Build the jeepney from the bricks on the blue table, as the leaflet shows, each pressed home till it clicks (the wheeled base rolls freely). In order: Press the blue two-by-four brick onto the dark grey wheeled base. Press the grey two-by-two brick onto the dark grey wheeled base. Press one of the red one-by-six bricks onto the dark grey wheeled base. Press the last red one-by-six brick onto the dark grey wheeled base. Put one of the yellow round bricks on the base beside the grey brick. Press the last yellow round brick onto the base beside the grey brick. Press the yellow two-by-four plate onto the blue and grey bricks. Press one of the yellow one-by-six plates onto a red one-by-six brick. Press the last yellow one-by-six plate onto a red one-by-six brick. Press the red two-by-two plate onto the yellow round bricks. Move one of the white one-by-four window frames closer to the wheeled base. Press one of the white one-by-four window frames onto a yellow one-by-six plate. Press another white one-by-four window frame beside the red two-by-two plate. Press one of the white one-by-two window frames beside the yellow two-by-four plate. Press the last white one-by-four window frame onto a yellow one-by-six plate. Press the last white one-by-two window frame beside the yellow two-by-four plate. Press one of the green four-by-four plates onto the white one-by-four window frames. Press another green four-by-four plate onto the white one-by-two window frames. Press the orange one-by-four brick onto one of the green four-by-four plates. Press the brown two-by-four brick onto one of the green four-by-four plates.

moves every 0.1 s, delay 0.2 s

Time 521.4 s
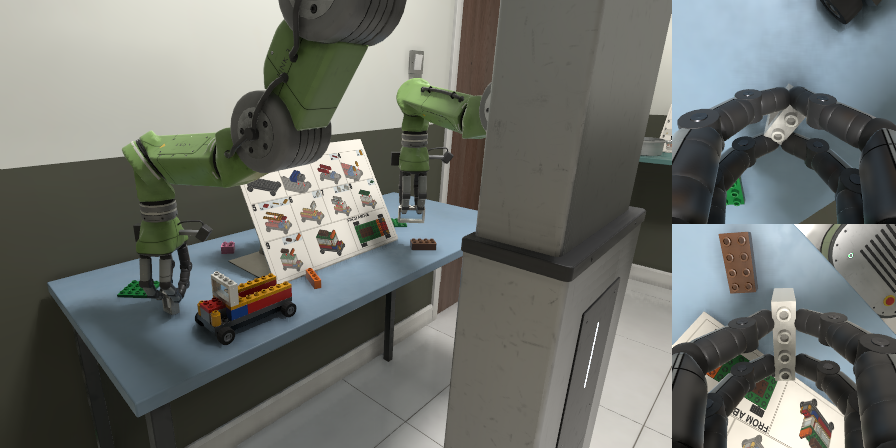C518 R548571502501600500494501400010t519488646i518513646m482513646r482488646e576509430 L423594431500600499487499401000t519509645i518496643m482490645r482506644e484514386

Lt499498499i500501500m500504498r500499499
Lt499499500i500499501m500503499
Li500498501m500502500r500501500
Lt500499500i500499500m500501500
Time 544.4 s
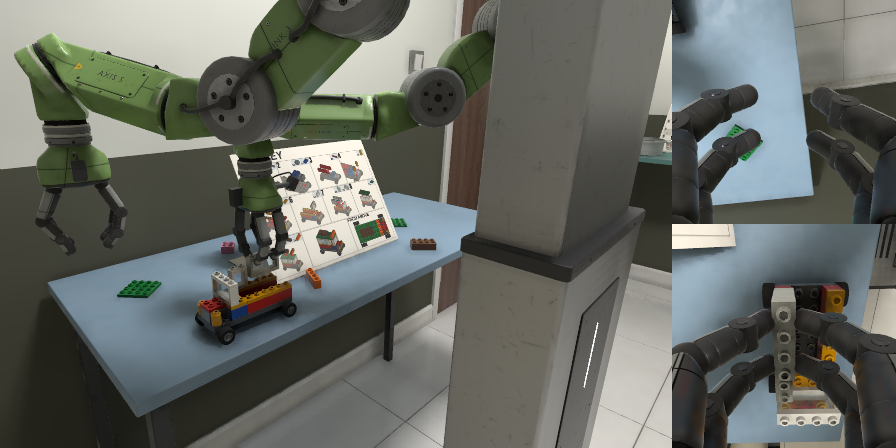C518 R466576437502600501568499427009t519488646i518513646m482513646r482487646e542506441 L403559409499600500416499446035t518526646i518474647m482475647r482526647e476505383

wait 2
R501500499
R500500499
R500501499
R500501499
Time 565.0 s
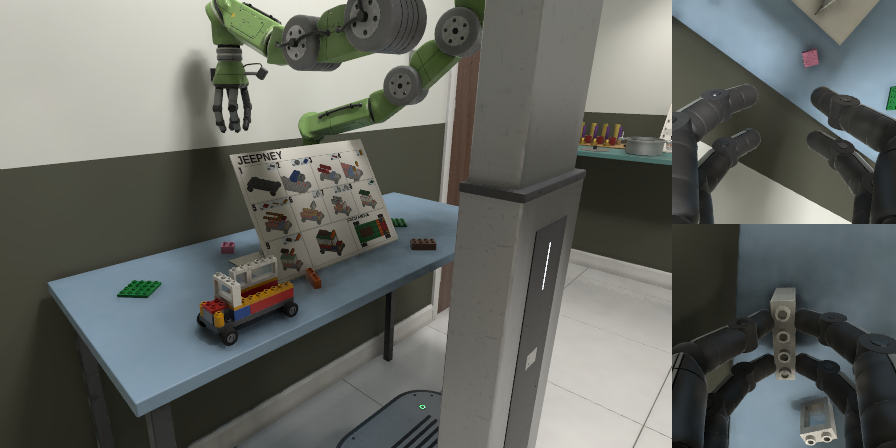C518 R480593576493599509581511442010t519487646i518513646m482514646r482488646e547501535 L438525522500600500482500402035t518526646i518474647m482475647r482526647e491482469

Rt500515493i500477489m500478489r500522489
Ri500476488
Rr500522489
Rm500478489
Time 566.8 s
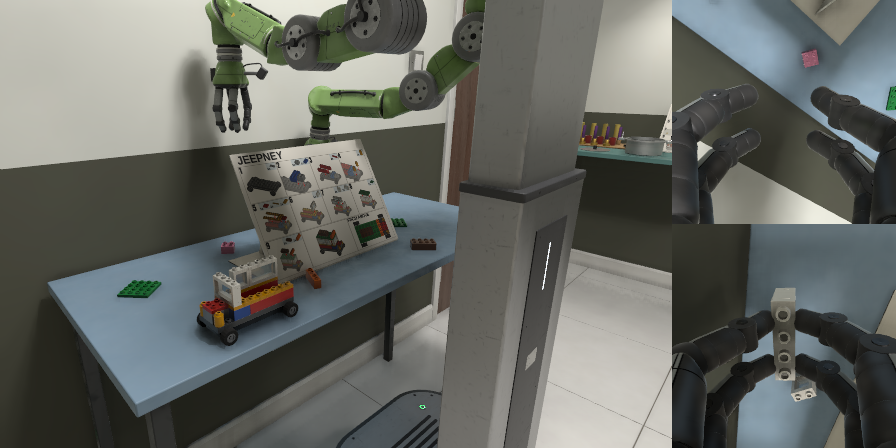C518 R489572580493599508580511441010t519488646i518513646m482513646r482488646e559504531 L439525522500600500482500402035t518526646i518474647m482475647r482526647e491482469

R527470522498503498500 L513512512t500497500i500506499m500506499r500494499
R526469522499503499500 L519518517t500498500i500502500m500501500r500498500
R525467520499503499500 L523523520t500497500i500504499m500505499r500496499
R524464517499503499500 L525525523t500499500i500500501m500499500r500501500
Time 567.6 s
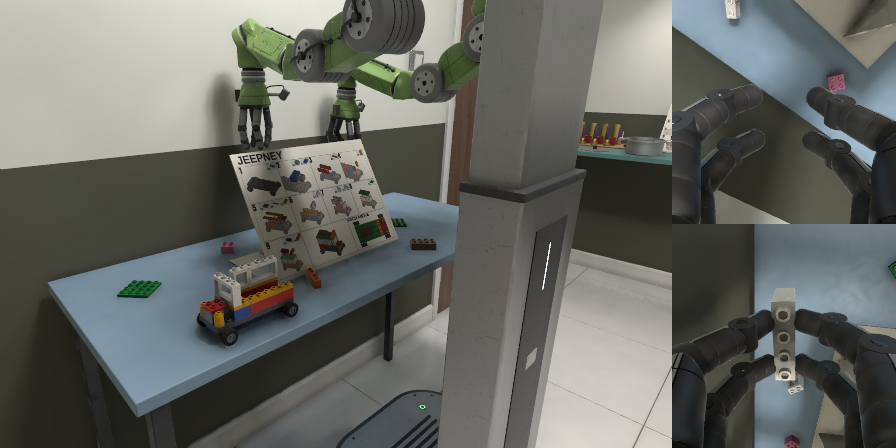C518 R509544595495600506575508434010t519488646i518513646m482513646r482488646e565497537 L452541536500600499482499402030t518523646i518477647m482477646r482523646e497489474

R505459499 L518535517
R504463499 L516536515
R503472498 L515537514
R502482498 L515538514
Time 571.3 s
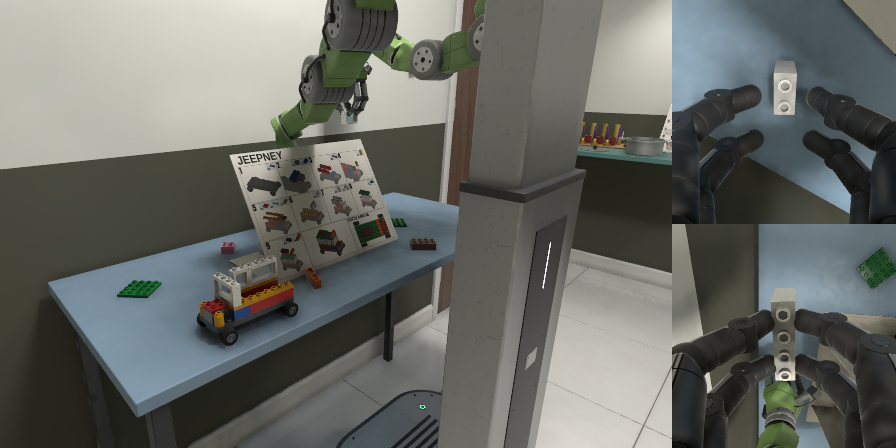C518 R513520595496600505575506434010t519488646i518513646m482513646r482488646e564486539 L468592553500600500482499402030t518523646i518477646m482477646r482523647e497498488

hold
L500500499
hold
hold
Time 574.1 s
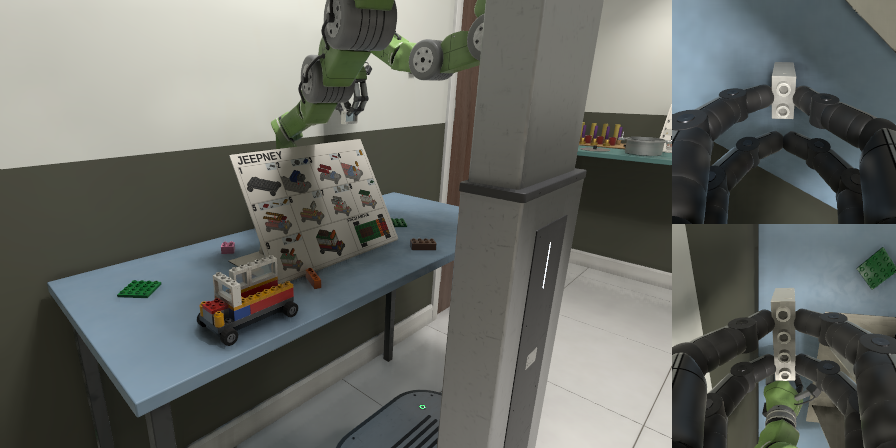C518 R513520595496600505575506434010t519488646i518513646m482513646r482488646e564486539 L468593553500600500482500402011t518513647i518485646m482493644r482507644e497498488

L497480496
L494468494500501500500
L490461492
L488458491500502500500e499498490
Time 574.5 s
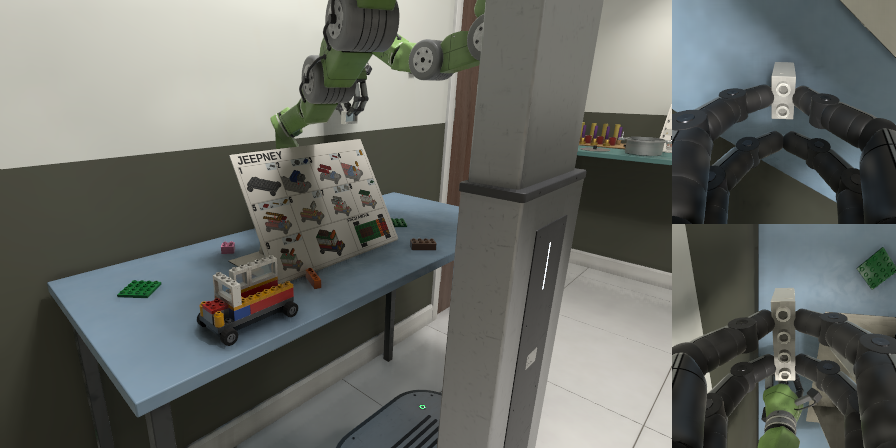C518 R513520596496600505575506434010t519488646i518513646m482513646r482488646e564486539 L467587552500600500482500402011t518512647i518485646m482493644r482507644e498498484

L487456489500504500500
L486457487499507500500
L485457486499511500500
L485458484499514499500
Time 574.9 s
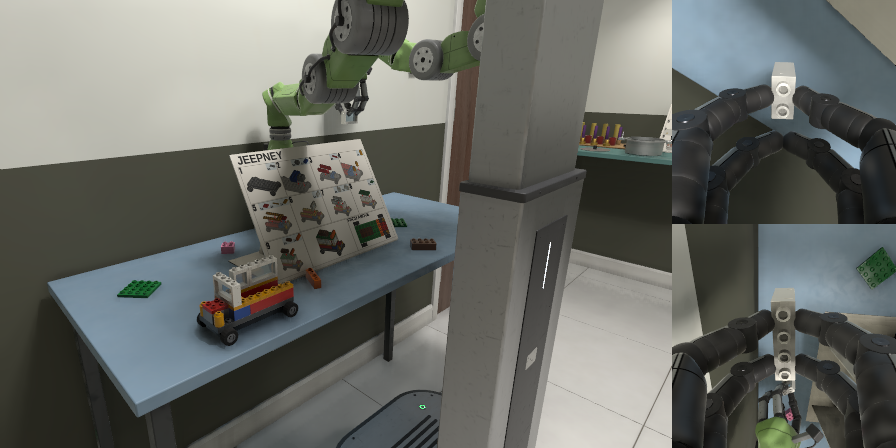C518 R513520595496600505575506434010t519488646i518513646m482513646r482488646e564486539 L462569548499600501477501403011t518512647i518485646m482493644r482507644e498497479

L485458483499515499500
L485459483499515500500
L485458484499515500500
L484457484499516500500
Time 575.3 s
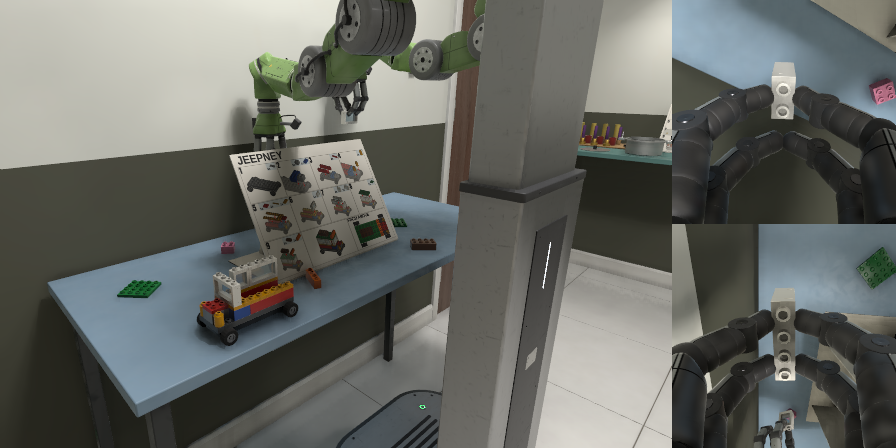C518 R513520595496600505575506434010t519488646i518513646m482513646r482488646e564486539 L455552542500600501459500409011t518512647i518485646m482493644r482507644e497493475

L484457483499516500500
L485459483499515500500
L486462484499514500500
L488467486499512499500
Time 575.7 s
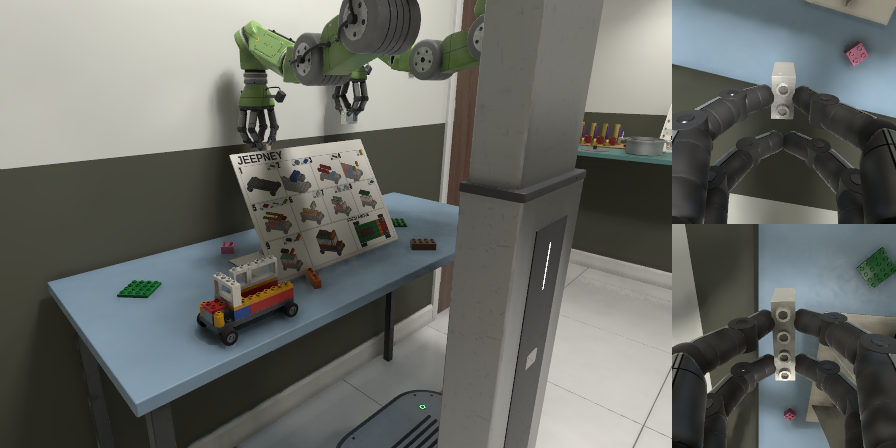C518 R513520595496600505575506434010t519488646i518513646m482513646r482488646e564486539 L449534536499600501439500420011t518512647i518485646m482493644r482507644e494486474

L491475489499509499500
L494484493499506500500
R501500499 L498492496
hold
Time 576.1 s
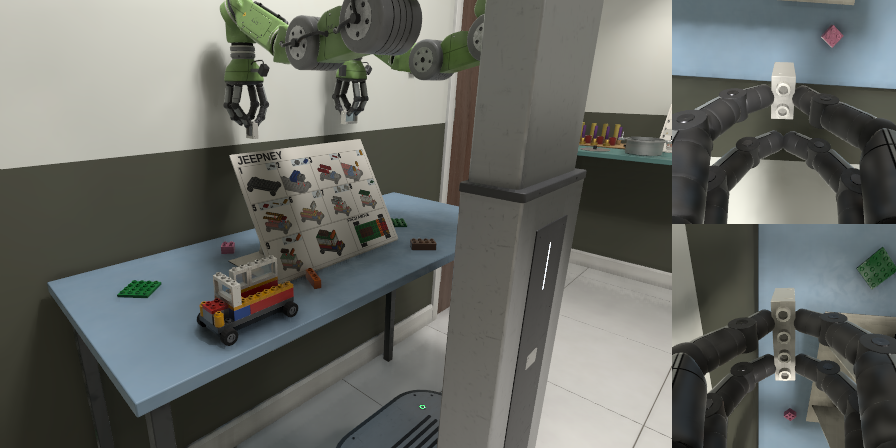C518 R513520595496600505575506434010t519488646i518513646m482513646r482488646e564486539 L444522531500600500428500431011t518512647i518485646m482493644r482507644e492481474

hold
hold
hold
B497505500
B491514500
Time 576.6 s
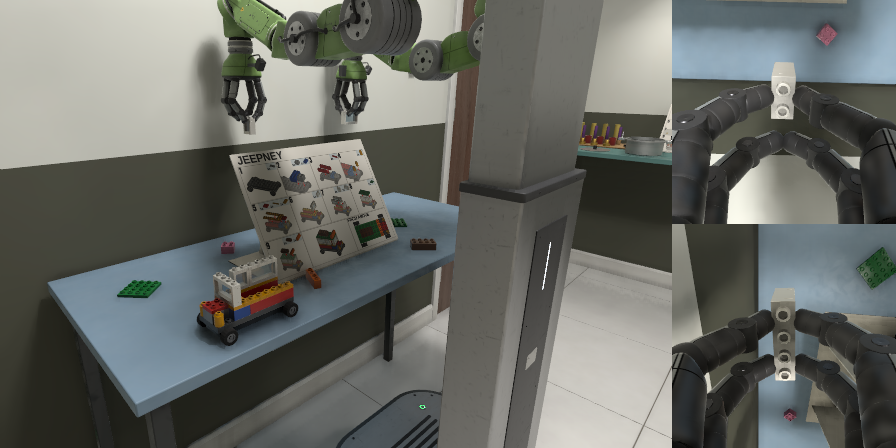C518 R513520595496600505575506434010t519488646i518513646m482513646r482488646e564486539 L444520530499600500427499432011t518512647i518485646m482493644r482507644e492480474

B483524500
B477534500
B471542500
B467548500
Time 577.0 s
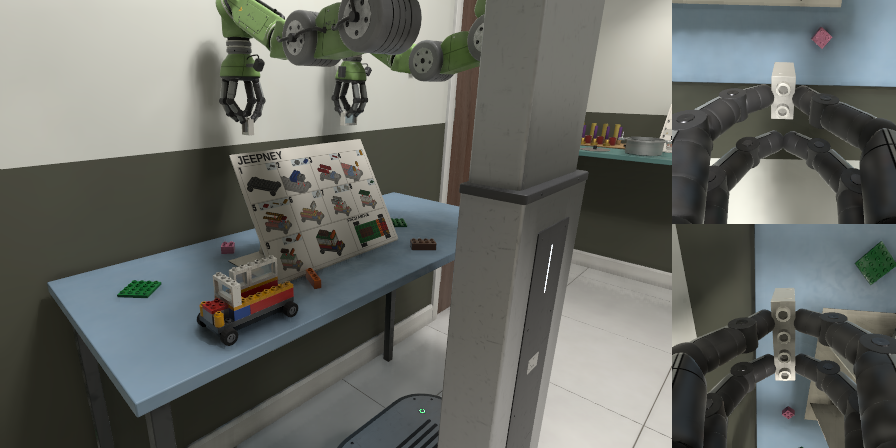C518 R511521586496600505574506434010t519488646i518513646m482513646r482488646e562486528 L442521521499600499427499432011t518512647i518485646m482493644r482507644e490480462

B464552500
B463555500
L501500502500501500500 B462555500
B463553500
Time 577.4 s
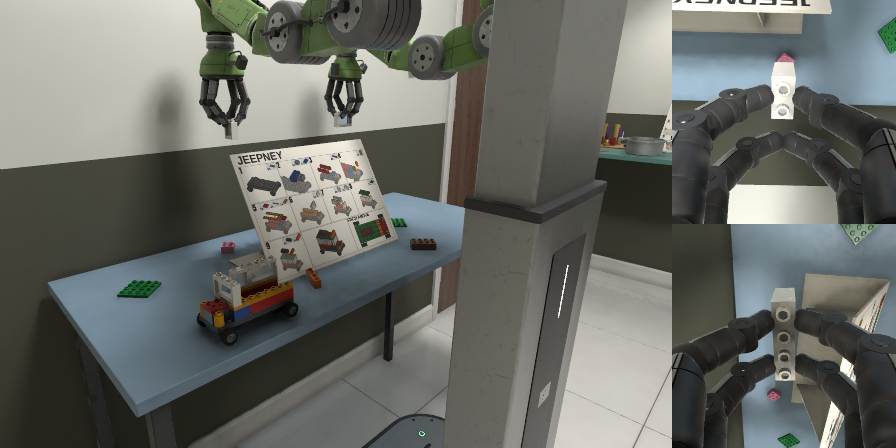C518 R506520562496600505575506434010t519488646i518513646m482513646r482488646e556486502 L436520497499600500427499432011t518512647i518485646m482493644r482507644e484480437

B466549500
B470544501
B474538501
L501500502 B480530500
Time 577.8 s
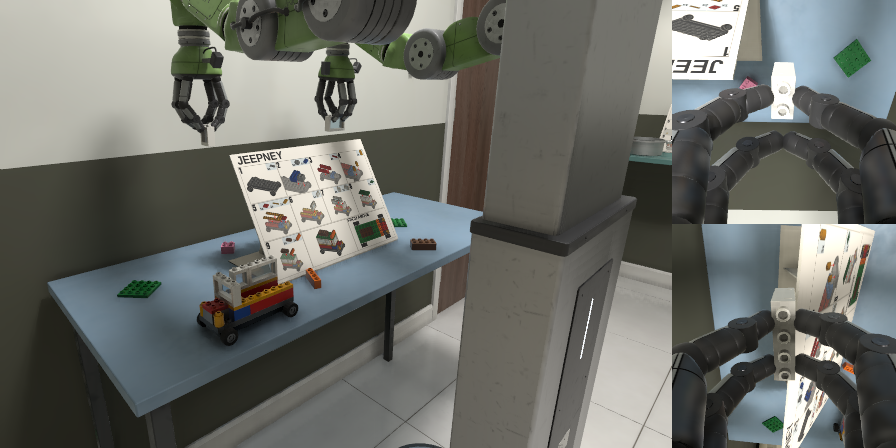C518 R500520536496600505575506434010t519488646i518513646m482513646r482488646e551486478 L431520471500600500426500432011t518512647i518485646m482493644r482507644e478480412

B487519500
B494509500
hold
hold
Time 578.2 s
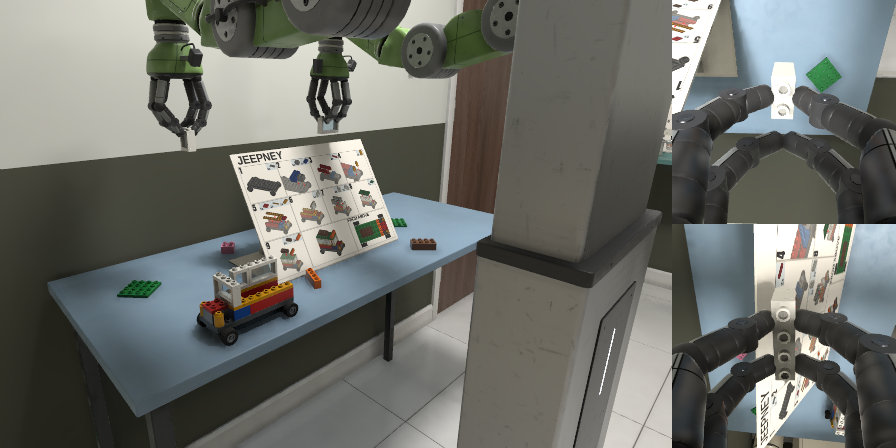C518 R496520522497600506575506434010t519488646i518513646m482513646r482488646e548486467 L427521457500600500426500432011t518512647i518485646m482493644r482507644e476480402

hold
hold
hold
hold
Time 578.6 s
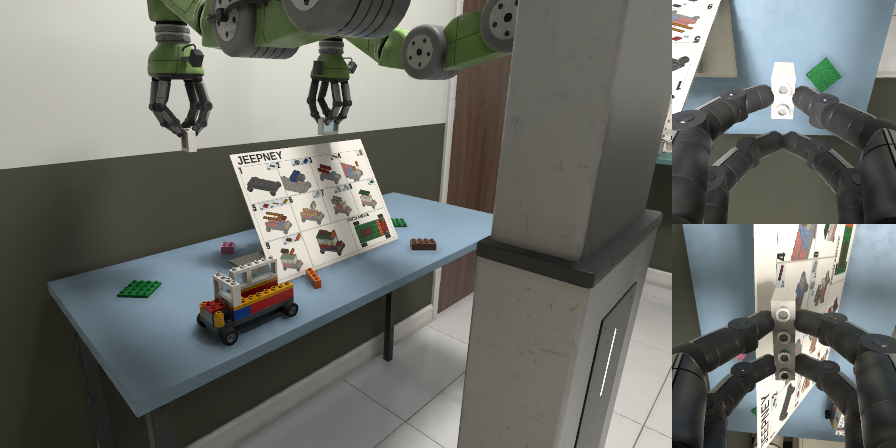C518 R497521525496600505575506434010t519488646i518513646m482513646r482488646e548486467 L428521459499600499426499432011t518512647i518485646m482493644r482507644e476480402

hold
hold
Ri500475488m500475487
hold
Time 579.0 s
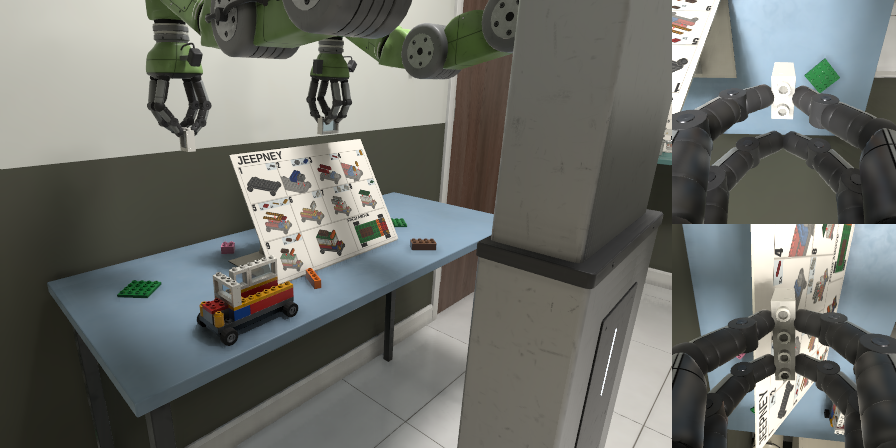C518 R497520523496600505575506434010t519488646i518513646m482513646r482488646e548486467 L428520458499600500426500432011t518512647i518485646m482493644r482507644e476480402

R501500498 L502500499500501500500
R502501495 L504501496500503500500
R503504492 L506504493500506500500
R504508488e506502492 L509508491500509500500e507504492
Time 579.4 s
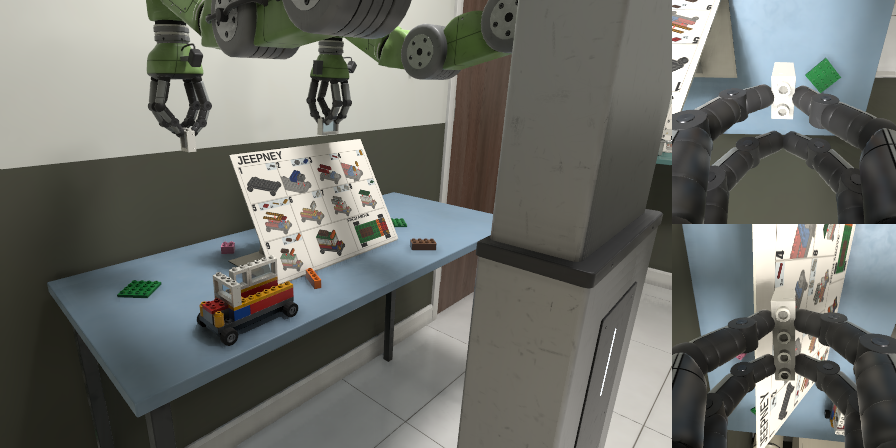C518 R497521523496600505575506434010t519488646i518513646m482513646r482488646e548486466 L428521458499600500425499434011t518512647i518485646m482493644r482507644e476481401

R505511485 L512512489500512500500
R506513483500501500500 L514513488500515500500
R507516481499501499500 L516515487500517500500
R506515482 L516515487500517500500
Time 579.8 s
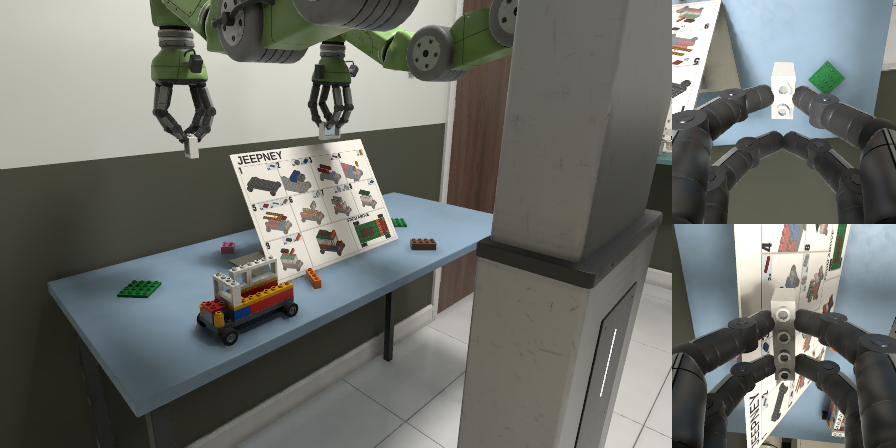C518 R498524518496600505575506434010t519488646i518513646m482513646r482488646e552489461 L432525455499600500417499445011t518512647i518485646m482493644r482507644e480484397

R506516482 L516516486500517500500
R505517482499501500500 L516516486500517500500
R505516481 L516516486499517500500
R504516482 L516515487499517499500
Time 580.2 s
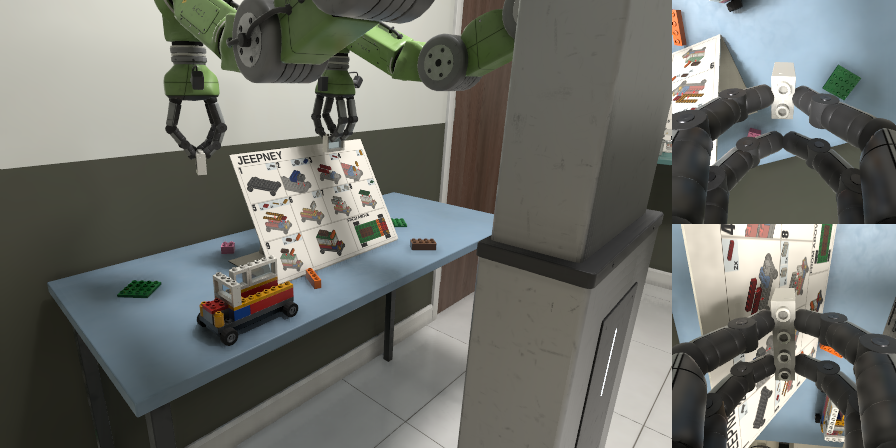C518 R501531511497600505574505433010t519488646i518513646m482513646r482488646e556493456 L438532449499600500405499468011t518512647i518485646m482493644r482507644e486491390

R504516482500501500500 L516515487500517499500
R503517482 L516515487500517500500
R503518483 L516515486500517500500
R502518483 L516515486500517500500
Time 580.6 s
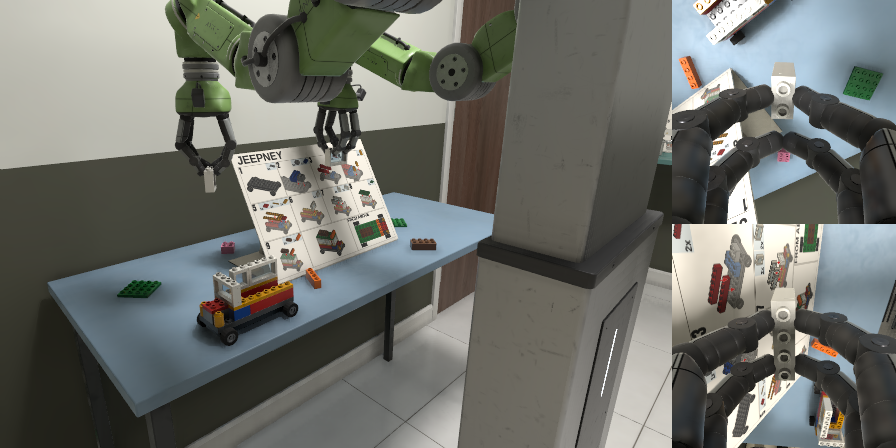C518 R502538503497600504573505432010t519488646i518513646m482513646r482488646e560497451 L445538444500600500400500492011t518512647i518485646m482493644r482507644e492496384

R501518483499501500500 L516515486500516500500
R500517483 L516515487499516500500
R500518483500501500500 L516516487499517499500
R501519484 L516516487500517499500
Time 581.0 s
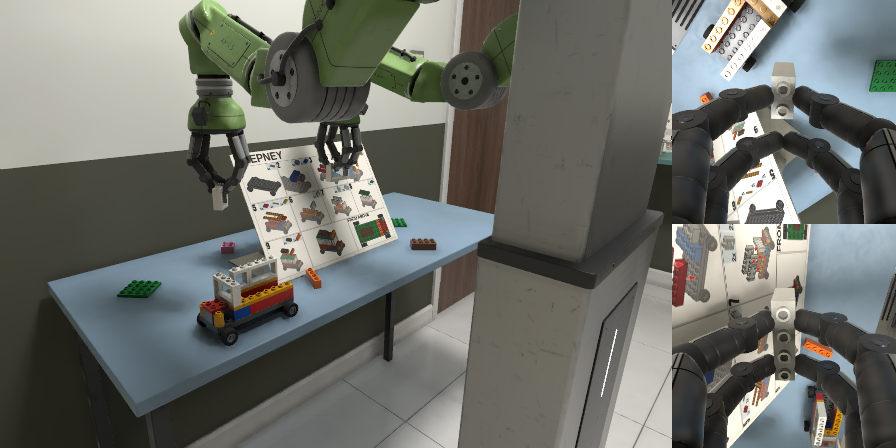C518 R502546497497600503572504431010t519488646i518513646m482513646r482488646e564500447 L451545438499600500401499517011t518512647i518485646m482493644r482507644e497501377

R500519485500501500500 L516516486500517500500e513513483
R500519485 L516516486500517500500
R500518485 L517517485500517500500
R499515486500501500500 L517518484500517500500
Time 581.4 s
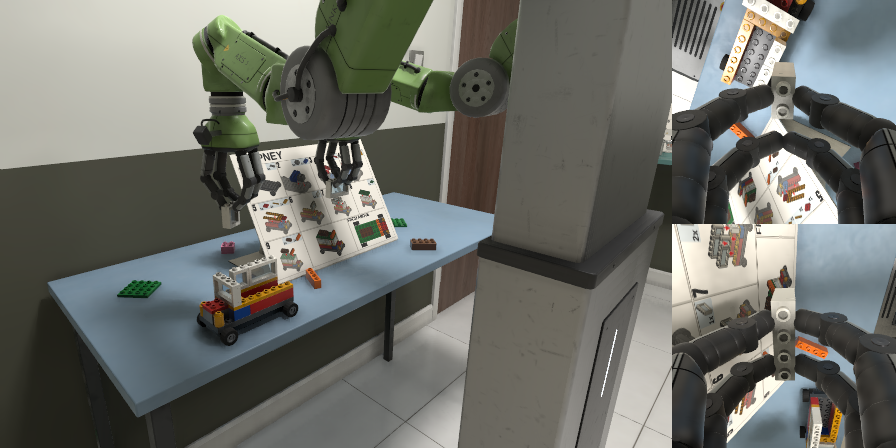C518 R502555490498600504571504430010t519488646i518513646m482513646r482488646e567504444 L458552433499600500409500541011t518512647i518485646m482493644r482507644e502505371

R500514488 L518520483500517500500
R500510491 L518521483500516500500
R500505494 L515521485500513500500
L511520489500509500500
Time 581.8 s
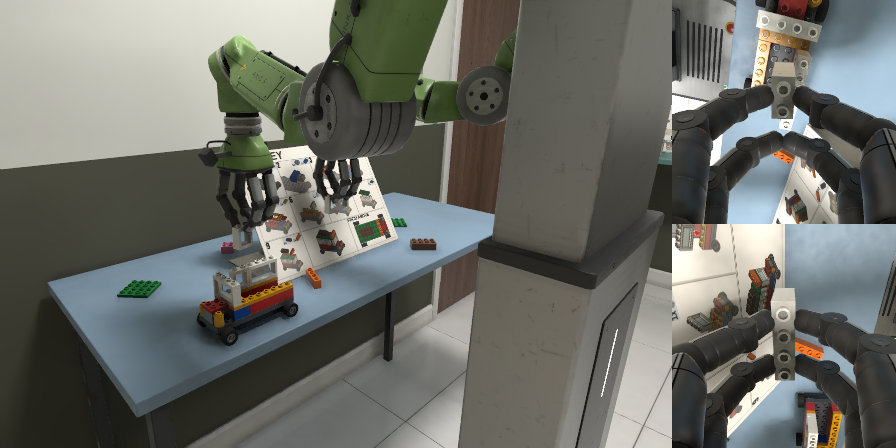C518 R502561485498600503571504429010t519488646i518513646m482513646r482488646e568505442 L465560426499600500422500562011t518512647i518485646m482493644r482507644e508508362

L507518493500505500500
R501500500 L503516497
L501513499
L500511500501500500500
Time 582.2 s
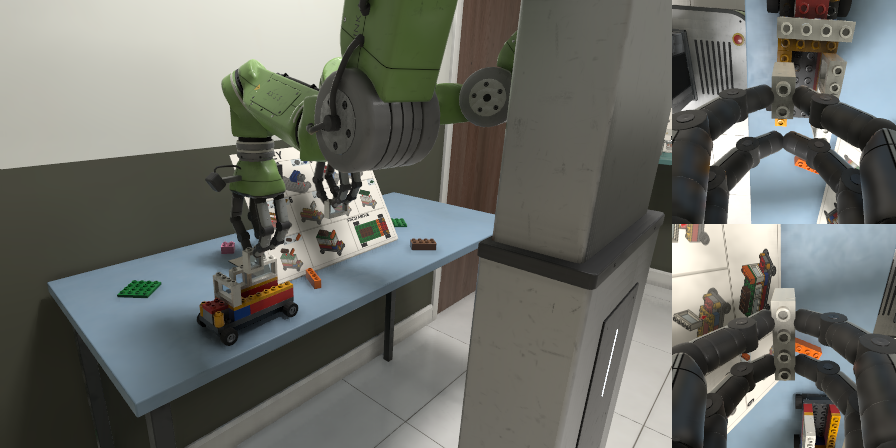C518 R502562484498600504571504429010t519488646i518513646m482513646r482488646e569506442 L469568422499600499430500571011t518512647i518485646m482493644r482507644e510509358

L501509499
L501506499
L501504499500500500500
hold
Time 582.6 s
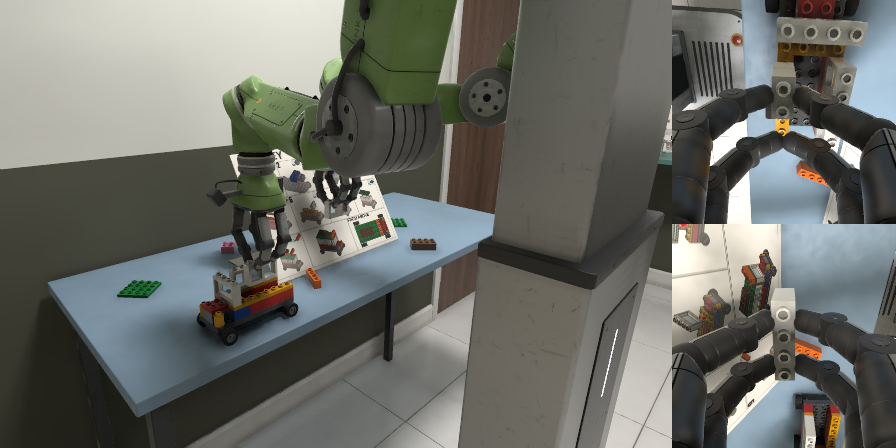C518 R502562484498600503571504429010t519488646i518513646m482513646r482488646e569506442 L469573422500600500430500571011t518512647i518485646m482493644r482507644e511510357

L500500500
hold
hold
hold
hold
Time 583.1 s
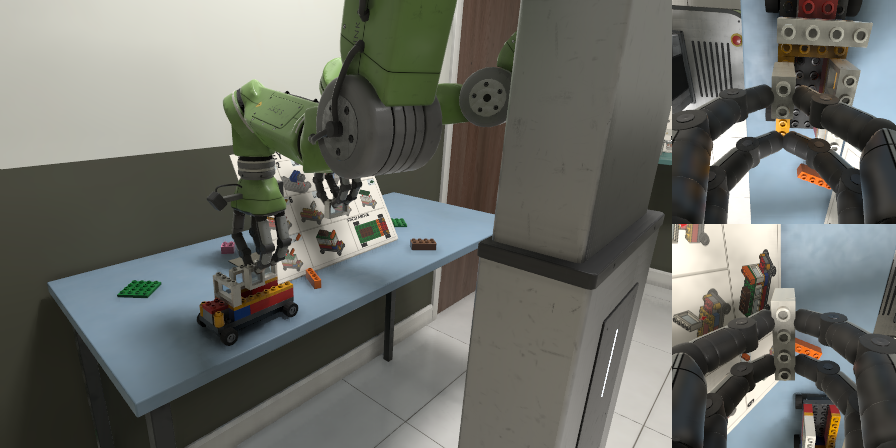C518 R502562484498600503571504429010t519488646i518513646m482513646r482488646e569506442 L469574422500600500430500571011t518512647i518485646m482493644r482507644e511510358

hold
L500502499
L500503499
L500504500
L500504500
L501504500
L501504499
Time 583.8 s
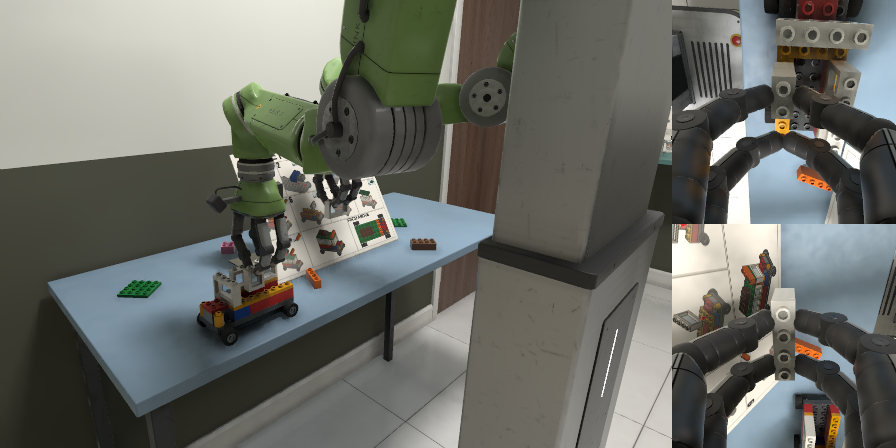C518 R502562484498600503571504429010t519488646i518513646m482513646r482488646e569506442 L469575422500600500430500571011t518512647i518485646m482493644r482507644e511511358

L500503499
L500503500501500500500
L500502500
hold
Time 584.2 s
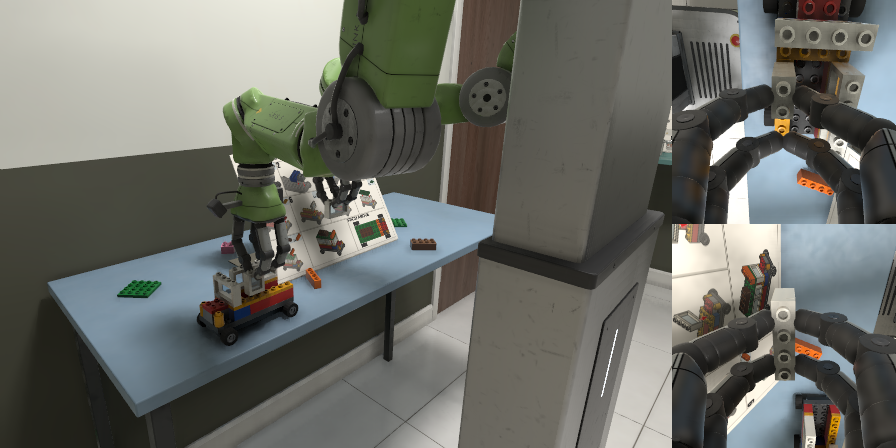C518 R502562484498600503571504429010t519488646i518513646m482513646r482488646e569506442 L468577422500600500430500571011t518512647i518485646m482493644r482507644e511511358

hold
hold
L501500499
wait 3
L501501500
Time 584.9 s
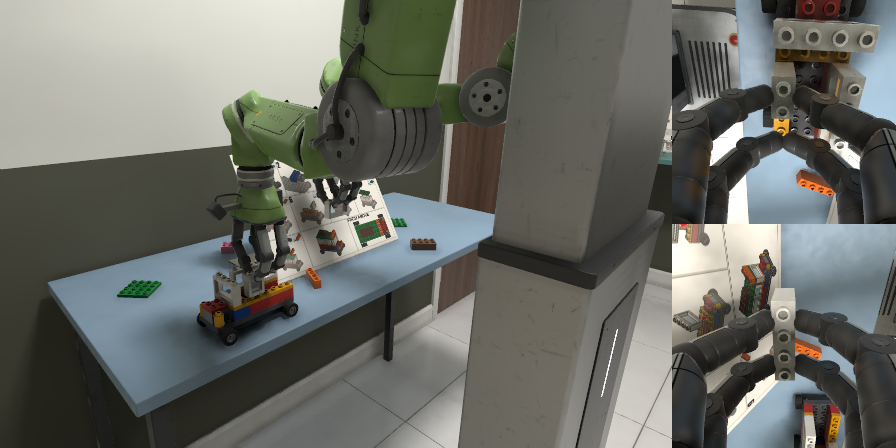C518 R502562484498600503571504429010t519488646i518513646m482513646r482488646e569506442 L468577422500600501430499571011t518512647i518485646m482493644r482507644e511511358

hold
L500501500
hold
L501501499
L501501499
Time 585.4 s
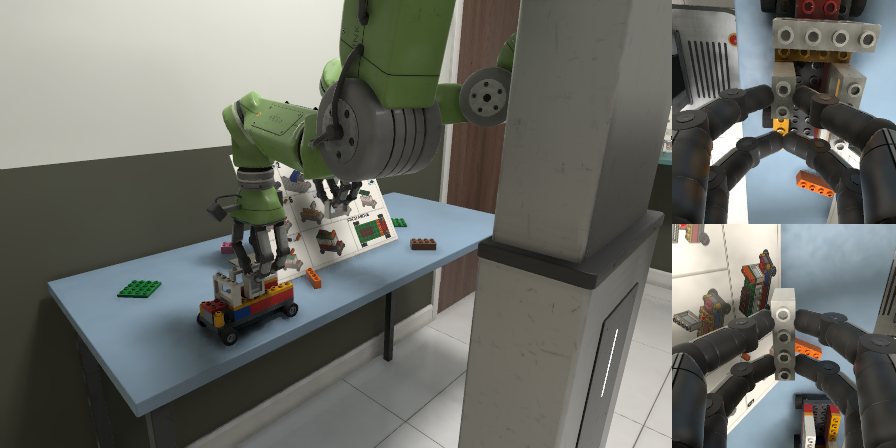C518 R502562484498600503571504429010t519488646i518513646m482513646r482488646e569506442 L468578422500600501430499571011t518512647i518485646m482493644r482507644e511511358

hold
hold
L500501500
hold
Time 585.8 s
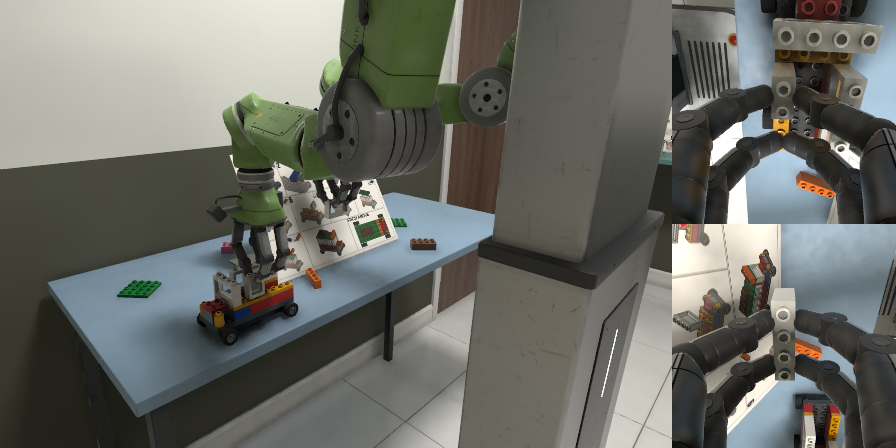C518 R502562484498600503571504429010t519488646i518513646m482513646r482488646e569506442 L468578422500600501430499571011t518512647i518486646m482493644r482507644e511511358

Lt500492497i500510497m500504499r500496499
L501500499
Lm500504498r500496498
hold
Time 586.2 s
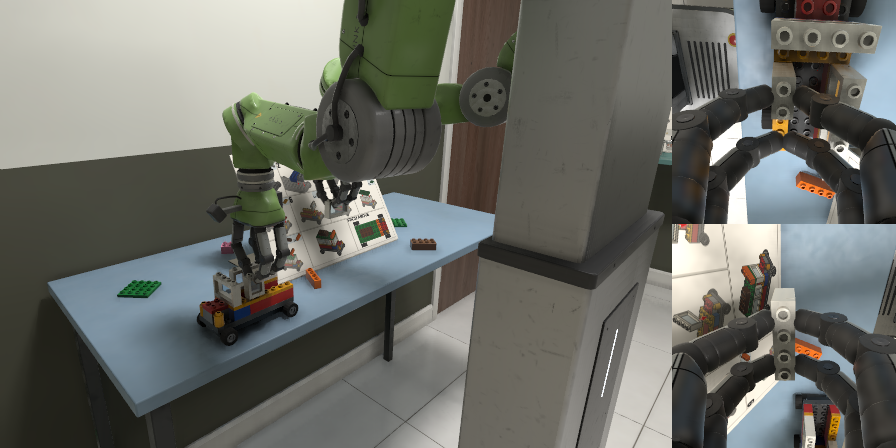C518 R502562484498600503571504429010t519488646i518513646m482513646r482488646e569506442 L468578422500600501430499571011t518512646i518485646m482493644r482506644e511511358

Lt500494497i500509497m500502499r500498499
L501501499
hold
L501502500t500493497i500510496m500503498r500497498
L501503500t500492497i500512496m500505498r500495498
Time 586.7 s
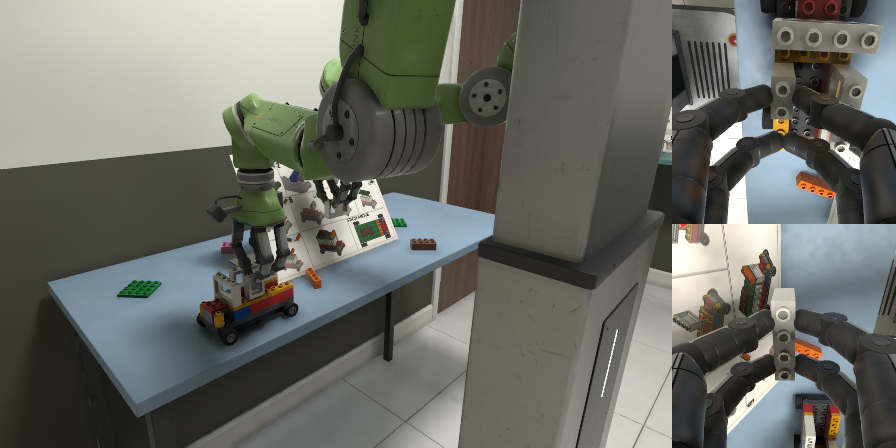C518 R502562484498600503571504429010t519488646i518513646m482513646r482488646e569506442 L468578422500600501430499571011t518512646i518485646m482493644r482507644e511511358

L500504499i500513495m500506497r500494497
L500504499t500490496i500514495m500507497r500493497
L501504499
L501504499
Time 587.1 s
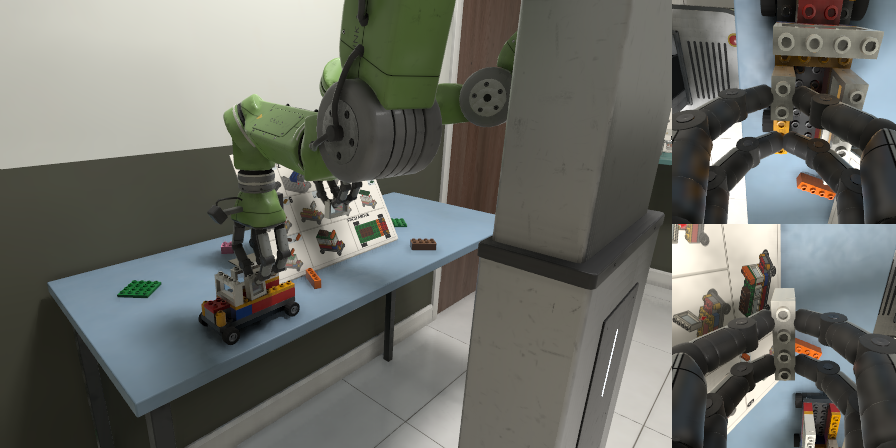C518 R502562484498600504571504429010t519488646i518513646m482513646r482488646e569506442 L468579422500600501430499571010t518512646i518486646m482494644r482506644e511511358

L501504499
hold
hold
hold
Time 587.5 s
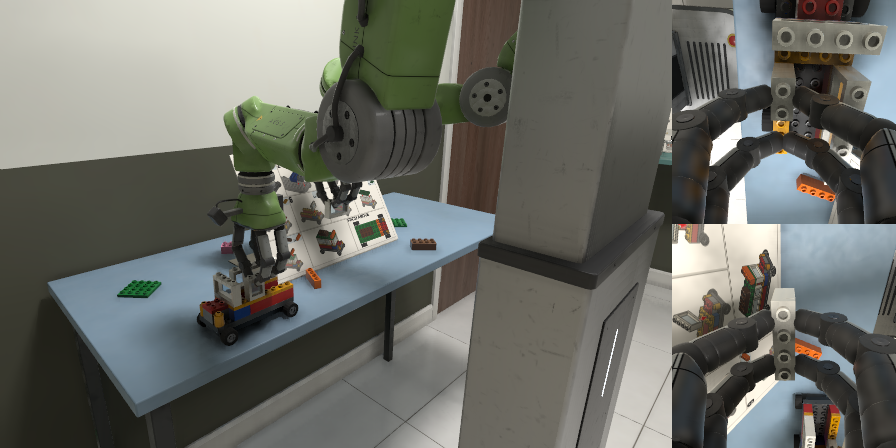C518 R502562484498600504571504429010t519488646i518513646m482513646r482488646e569506442 L469580422499600501430499571010t518512646i518486646m482494644r482506644e511511358

hold
L501501499
L501500499
L501500499t500492497i500511497m500505498r500495498
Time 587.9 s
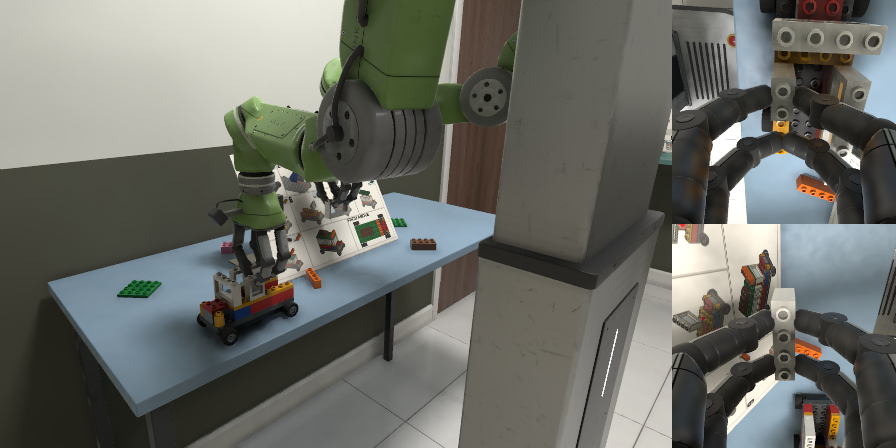C518 R502562484498600504571504429010t519488646i518513646m482513646r482488646e569506442 L469579422499600501430499571010t518512646i518486646m482494644r482506644e511511358

Lt500497499i500504499m500502499r500498499
Lt500501500i500499500m500499500r500501500
Lt500501500m500499500r500501500
Lt500502500i500498500m500498500r500502500
Lt500502500i500498500m500498500r500503500
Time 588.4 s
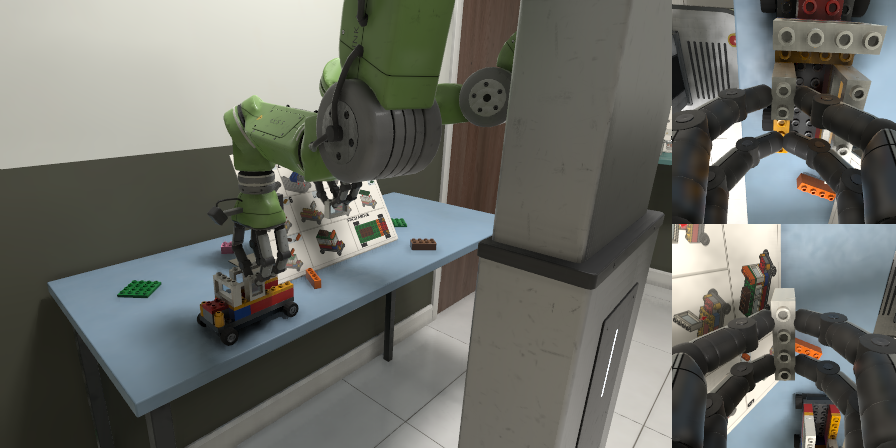C518 R502562484498600503571504429010t519488646i518513646m482513646r482488646e569506442 L469579422500600501430499571014t518514646i518484646m482492644r482507644e511511358

Lt500505500i500494500m500492501r500508501
Lt500506500i500495500m500490502r500510502
Li500497500m500490502r500510502
hold
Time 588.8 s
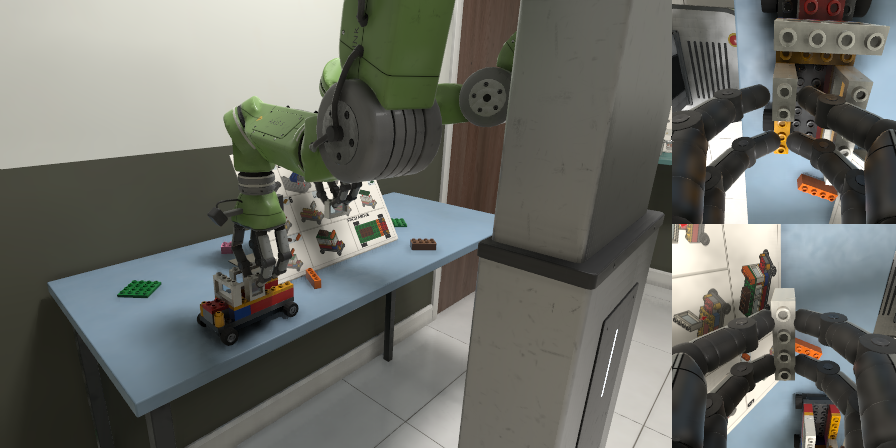C518 R502562484498600503571504429010t519488646i518513646m482513646r482488646e569506442 L469580422500600501430499571022t518519646i518480646m482486645r482513645e511511358

Lm500496501r500504501
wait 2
Lr500501500
hold
L500498499
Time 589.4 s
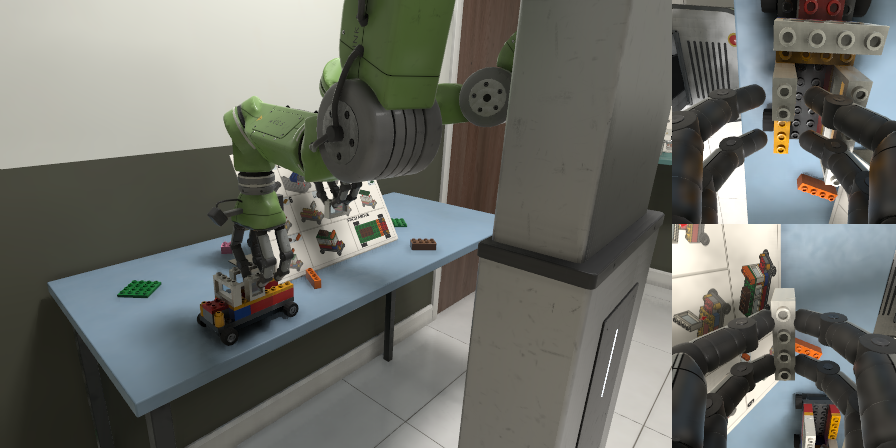C518 R502562484498600503571504429010t519488646i518513646m482513646r482488646e569506442 L469580422500600501430499571026t518521646i518479646m482480647r482520646e511511358

L500497499
L501495499
L501493499
L501492499
L501491499
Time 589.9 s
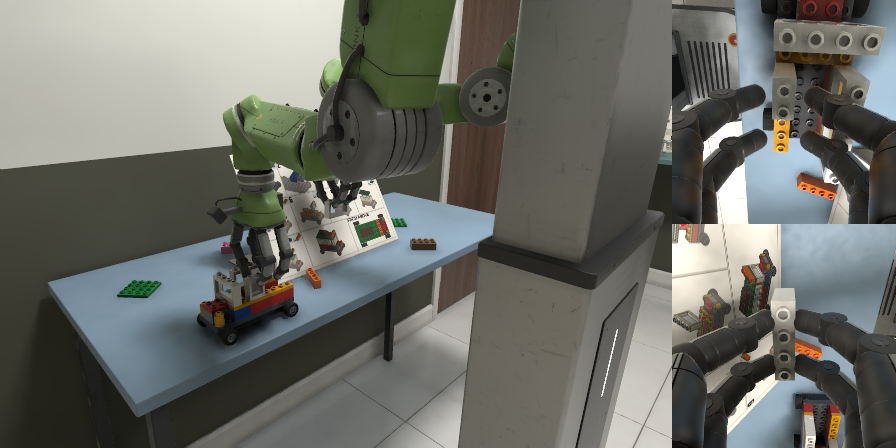C518 R502562484498600503571504429010t519488646i518513646m482513646r482488646e569506442 L469578422500600501430499571026t518521646i518479646m482480647r482521646e511511357

L501491499
L500492499
L500495500
L501496500
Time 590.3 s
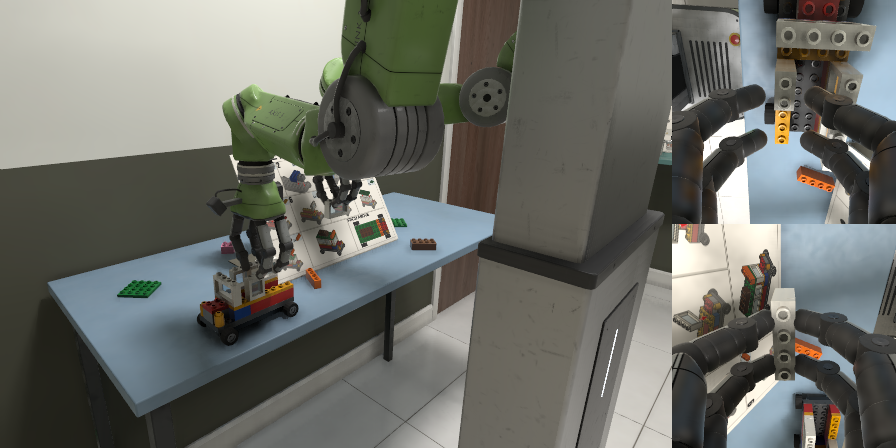C518 R502562484498600503571504429010t519488646i518513646m482513646r482488646e569506442 L469575422500600501430499571026t518521646i518479646m482480647r482521646e511510357

hold
hold
hold
hold
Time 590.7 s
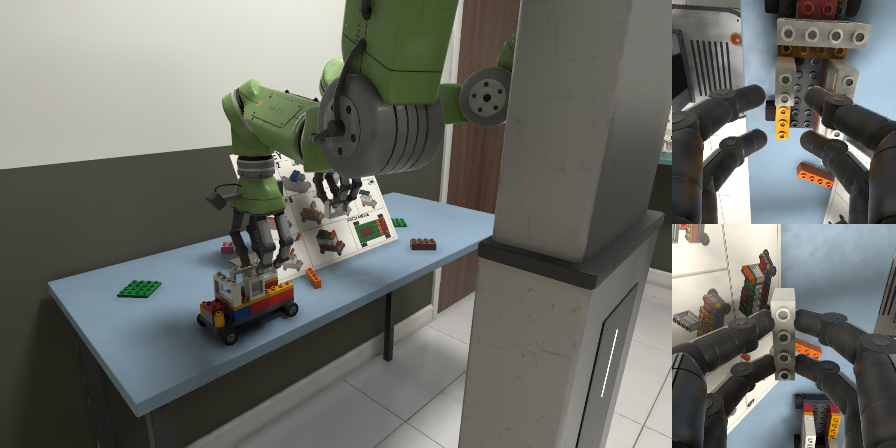C518 R502562484498600503571504429010t519488646i518513646m482513646r482488646e569506442 L469573422500600501430499571026t518521646i518479646m482480647r482521646e511510357

L496496498
L491492496t500501500i500499500m500498500r500501500
L483488494500499500500
R500500499 L475486493500497500500t500503500i500497500m500497500r500503500
R499500495 L465489495500493500500t500504500i500496500m500496500r500504500
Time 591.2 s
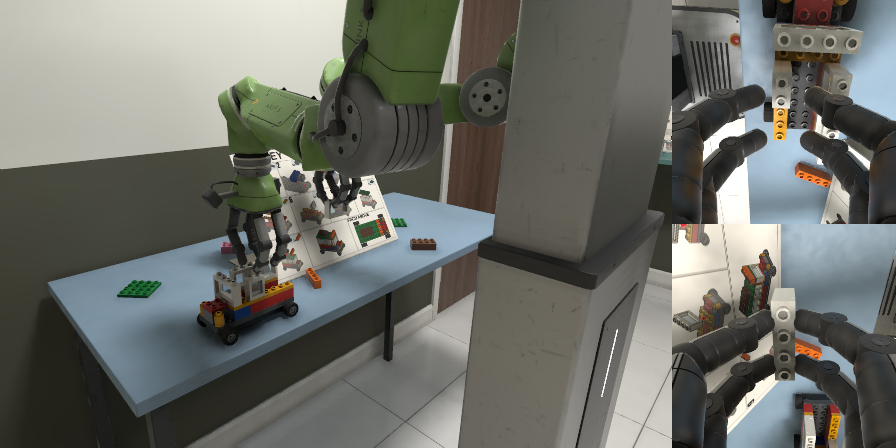C518 R502562484498600503571504429010t519488646i518513646m482513646r482488646e569506442 L466571421500600501430499571026t518521646i518479646m482479647r482521646e511510359

R497501491 L459495497499489500500t500503500i500497500m500497500r500503500
R495502484 L456498499499487501500t500506500i500494500m500494500r500506500
R493502478 L456498500500487501500t500502500i500497500m500497500r500503500
R492502473500501499500 L457498499500487501500t500507500i500492500m500493500r500508500
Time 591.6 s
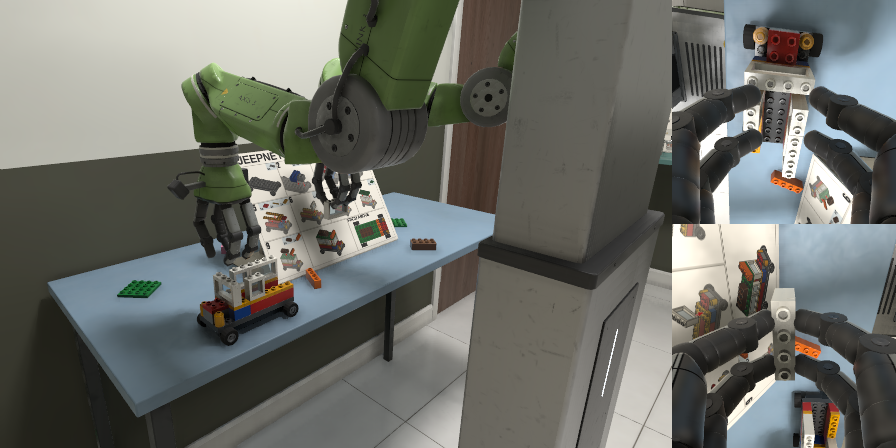C518 R501562481498600504571504429010t519488646i518513646m482513646r482488646e569506441 L451568419501600501422500562033t518525646i518475646m482475647r482525646e505511368

R491502470 L457498498500486501500t500502500i500497500m500497500r500503500
R490503469 L457498499499486501500t500507500i500493500m500493500r500507500
R490503469 L456497500500486501500t500502500i500498500m500497500r500502500
R490503469499500500500 L456497500500487501500t500507500i500493500m500493500r500507500
